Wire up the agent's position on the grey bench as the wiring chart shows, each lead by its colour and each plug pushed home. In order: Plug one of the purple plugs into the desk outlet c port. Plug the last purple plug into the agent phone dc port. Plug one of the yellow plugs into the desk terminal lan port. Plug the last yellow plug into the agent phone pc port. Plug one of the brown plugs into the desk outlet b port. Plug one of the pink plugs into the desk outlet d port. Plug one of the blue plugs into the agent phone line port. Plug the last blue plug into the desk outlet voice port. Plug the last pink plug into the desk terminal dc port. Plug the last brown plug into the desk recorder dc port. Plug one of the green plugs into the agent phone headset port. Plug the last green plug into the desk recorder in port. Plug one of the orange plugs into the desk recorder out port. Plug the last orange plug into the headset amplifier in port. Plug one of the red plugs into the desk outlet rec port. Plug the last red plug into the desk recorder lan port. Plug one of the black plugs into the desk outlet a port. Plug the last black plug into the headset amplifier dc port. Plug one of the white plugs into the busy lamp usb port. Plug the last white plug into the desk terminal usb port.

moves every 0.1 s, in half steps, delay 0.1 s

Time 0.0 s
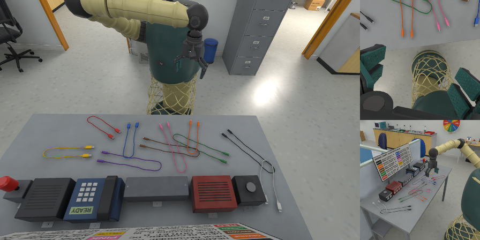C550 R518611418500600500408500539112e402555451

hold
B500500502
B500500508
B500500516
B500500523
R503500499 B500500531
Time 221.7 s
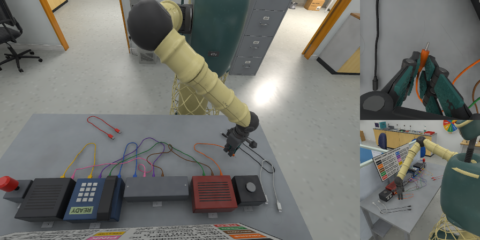C550 R574679351500600500417500445011e482544366

R514504464498538499500
R514506464498536499500e516510496
R511508465500536500500
R508512463500538500500
R504512461500538500500e515514495
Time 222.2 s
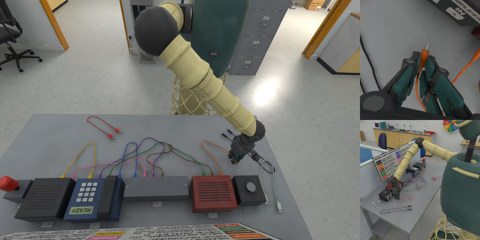C550 R577681341500600500402500478011e487547365

R504512461500532500500
R503510460497526501500
R502508464497514501500e506516497
R503502471
R498500483
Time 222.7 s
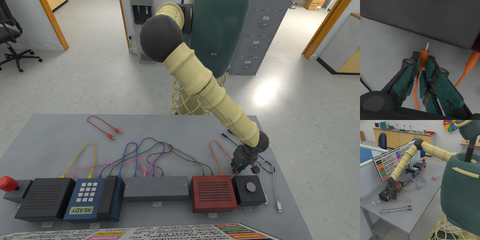C550 R578683331500600500400500497011e489551363

R500500493
hold
hold
hold
R500498500
R501498498
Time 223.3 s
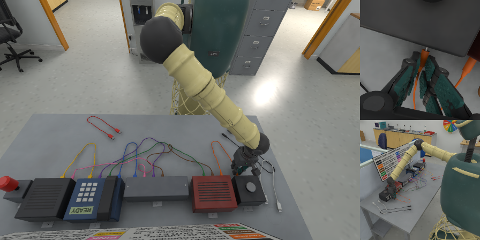C550 R577683330500600500400500497011e489551363

R502500497
R500500496
R500500493
R501500491
R502500492
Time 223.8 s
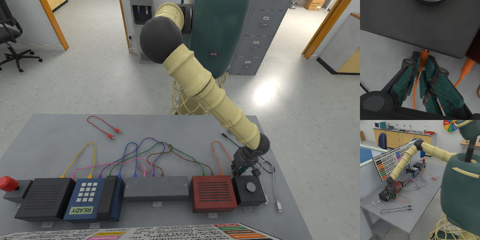C550 R577683329500600500400500497011e489551363

hold
R502500497500500500500
hold
hold
R500500496
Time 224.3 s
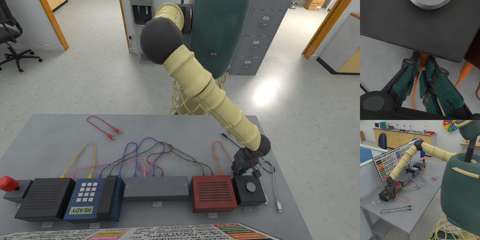C550 R577683329500600500400500497011e489551363

R500500493
R501500491
R502500489
R502500489
R501500487
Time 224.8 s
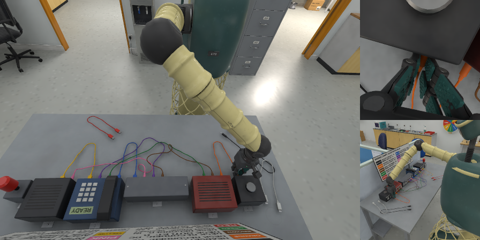C550 R577683328500600501400500497011e489552363

R500500488
R500500488
R501500487
R500500484
hold
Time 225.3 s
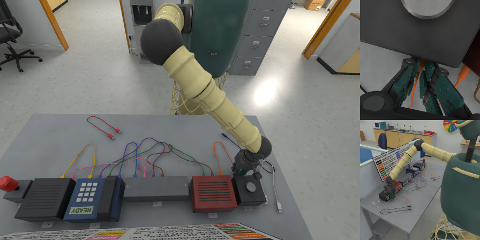C550 R577683327500600501400500497011e489553363

hold
hold
R501502491
R500502496497500498514
R500502496498500499512
hold
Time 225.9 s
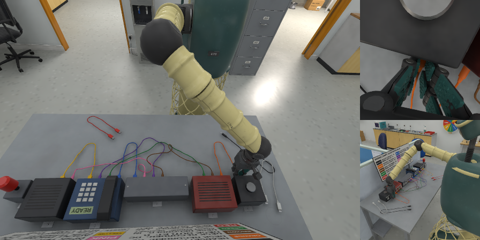C550 R577683327500600501400500497011e489552363

hold
hold
hold
hold
R501498503
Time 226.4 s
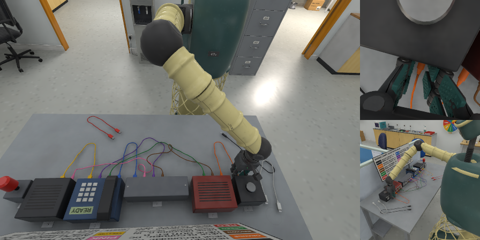C550 R577683326500600501400500497023e489552363

hold
hold
hold
R499482509e492488502
R496462519500498500504
R477450535500496500500e467456513
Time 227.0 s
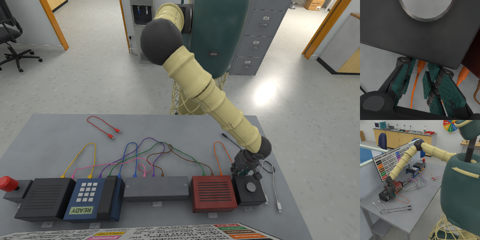C550 R577681328500600500400500497023e488549364

R456450551500492500500
R438458554500488500500e436450523
R432470553500486500503
R424480546502486501500e429470523
R421486537502484501500
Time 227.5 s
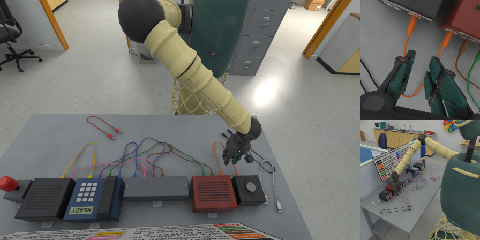C550 R563670341501600499401500487026e471536370

R415494531502484501500e421486524
R411500525502486501500
R409502521502486501500e421494528
R407504520502484501500
R410502524500484500504e422496535
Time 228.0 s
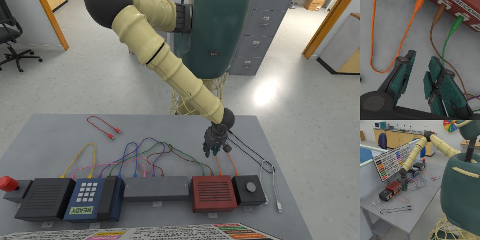C550 R539669348500600500404500473026e450533377

R410500524500484500500
R411500525502486501500e423498541
R411500525501486503500
R410498526501484503500e422498550
R411496525500484500500
